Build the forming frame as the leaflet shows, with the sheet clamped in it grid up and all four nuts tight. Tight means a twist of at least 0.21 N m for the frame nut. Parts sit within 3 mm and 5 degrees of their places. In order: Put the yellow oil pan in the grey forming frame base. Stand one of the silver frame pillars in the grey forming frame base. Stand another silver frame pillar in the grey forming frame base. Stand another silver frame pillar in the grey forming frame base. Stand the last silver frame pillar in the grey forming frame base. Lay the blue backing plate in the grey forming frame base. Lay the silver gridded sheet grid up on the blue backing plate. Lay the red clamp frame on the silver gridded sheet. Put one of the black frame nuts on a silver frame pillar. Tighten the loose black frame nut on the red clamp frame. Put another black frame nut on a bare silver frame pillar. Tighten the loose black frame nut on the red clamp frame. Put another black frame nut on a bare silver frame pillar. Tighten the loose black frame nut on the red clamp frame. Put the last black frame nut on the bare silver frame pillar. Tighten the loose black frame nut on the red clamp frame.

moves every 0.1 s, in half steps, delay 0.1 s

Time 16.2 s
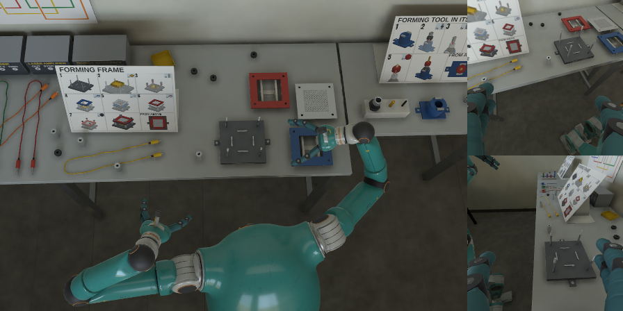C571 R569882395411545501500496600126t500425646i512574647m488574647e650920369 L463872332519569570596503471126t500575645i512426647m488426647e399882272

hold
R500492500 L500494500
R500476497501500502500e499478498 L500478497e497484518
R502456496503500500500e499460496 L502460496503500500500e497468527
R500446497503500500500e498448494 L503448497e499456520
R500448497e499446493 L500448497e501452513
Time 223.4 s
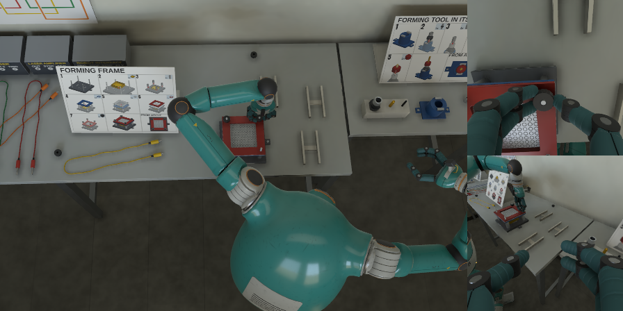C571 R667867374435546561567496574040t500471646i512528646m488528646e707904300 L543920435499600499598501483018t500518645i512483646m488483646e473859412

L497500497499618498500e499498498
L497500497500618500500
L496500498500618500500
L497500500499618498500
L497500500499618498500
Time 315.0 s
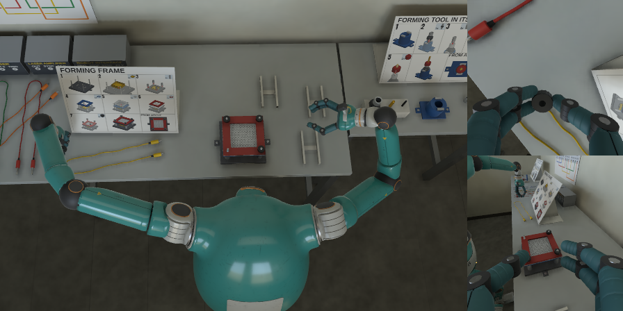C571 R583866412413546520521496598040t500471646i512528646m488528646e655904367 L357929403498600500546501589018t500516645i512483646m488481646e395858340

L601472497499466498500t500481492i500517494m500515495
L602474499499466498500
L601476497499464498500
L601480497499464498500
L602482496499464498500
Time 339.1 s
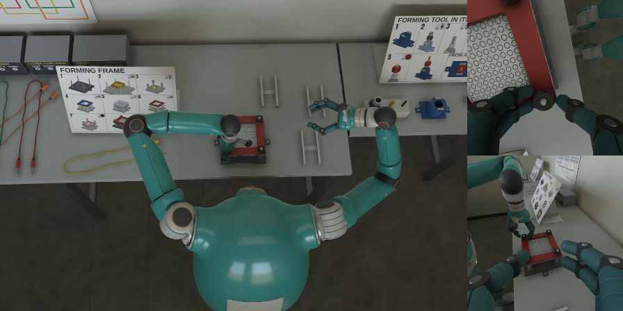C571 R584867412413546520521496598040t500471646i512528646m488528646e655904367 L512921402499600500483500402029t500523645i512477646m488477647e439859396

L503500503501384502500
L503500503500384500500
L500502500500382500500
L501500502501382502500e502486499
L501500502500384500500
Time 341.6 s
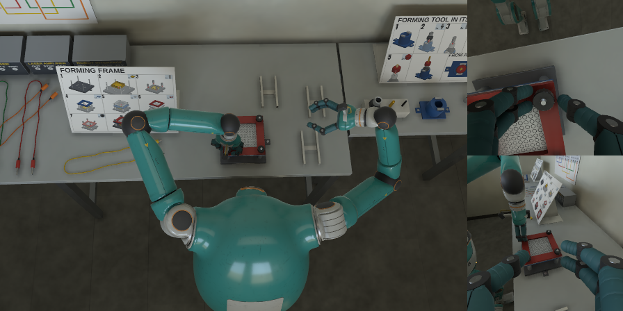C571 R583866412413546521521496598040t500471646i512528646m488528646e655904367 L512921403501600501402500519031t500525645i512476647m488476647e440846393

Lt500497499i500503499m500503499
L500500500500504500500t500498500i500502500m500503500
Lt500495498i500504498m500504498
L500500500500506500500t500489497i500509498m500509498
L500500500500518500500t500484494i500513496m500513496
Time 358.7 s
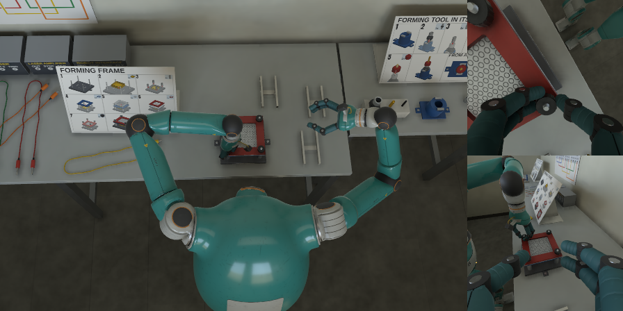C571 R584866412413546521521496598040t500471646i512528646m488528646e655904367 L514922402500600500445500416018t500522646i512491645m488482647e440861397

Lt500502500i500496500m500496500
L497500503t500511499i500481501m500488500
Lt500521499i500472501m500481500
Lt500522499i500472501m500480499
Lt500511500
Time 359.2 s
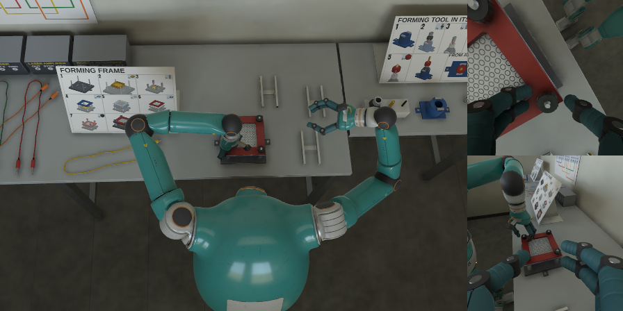C571 R583867412413546520521496598040t500471646i512528646m488528646e655904367 L513921403499600500445500417052t500538645i512470646m488468647e440861397

hold
Lm500497500
Lt500499500
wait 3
L500496500
L500480500
L500460500502498499500
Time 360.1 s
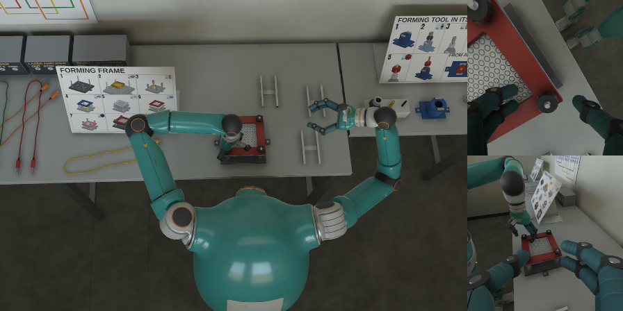C571 R583866412413546521521496598040t500471646i512528646m488528646e655904367 L513921403499600500445500417070t500544645i512457646m488457647e440860397

L499440498503480495500
L497428497506458492500
L497432497508440488500e480450477
L499440498510430484500
L497444497510426484500
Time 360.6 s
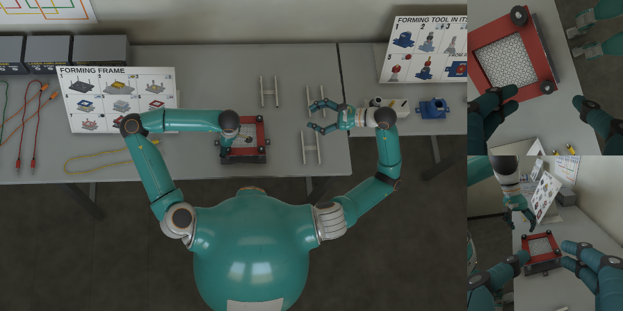C571 R583866412413546521521496598040t500471646i512528646m488528646e655904367 L513905403505600506470507405070t500544645i512457646m488457647e437851393

L497448497510428484500
L500452497509434486500
L500460497508442488500
L499472498505460490500
L499482498503476495500
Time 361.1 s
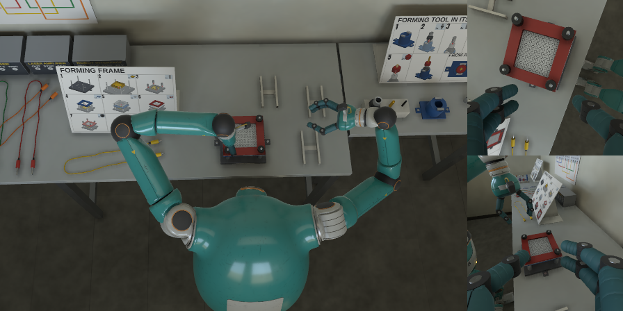C571 R584866412413546520521496598040t500471646i512528646m488528646e655904367 L513891402511597520534515407070t500544645i512457646m488457647e433841387

L500492500502488499500
hold
L500500500500500500500
hold
hold
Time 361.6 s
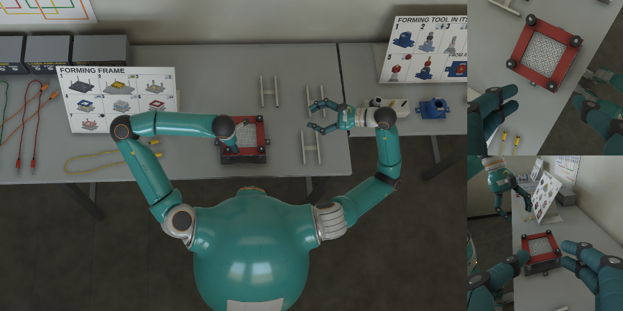C571 R584867412413546520521496598040t500471646i512528646m488528646e655904367 L513889402511597523545516412070t500544645i512457646m488457647e433840387

hold
hold
hold
hold
hold
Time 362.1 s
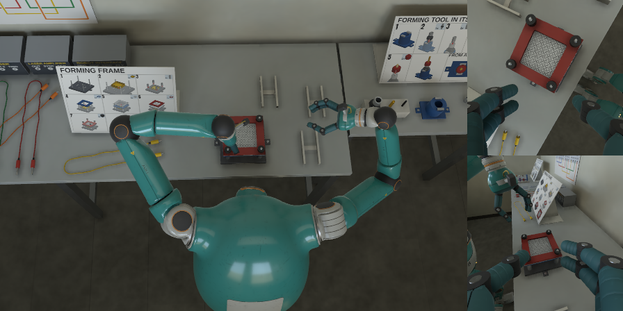C571 R583866412413546521521496598040t500471646i512528646m488528646e655904367 L513889402511597523545516412070t500544645i512457646m488457647e433840387

hold
hold
hold
hold
hold
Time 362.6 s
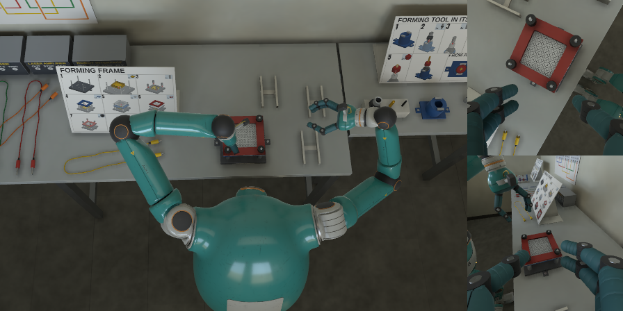C571 R583866412413546521521496598040t500471646i512528646m488528646e655904367 L513889402511597523545516412070t500544645i512457646m488457647e433840387

done
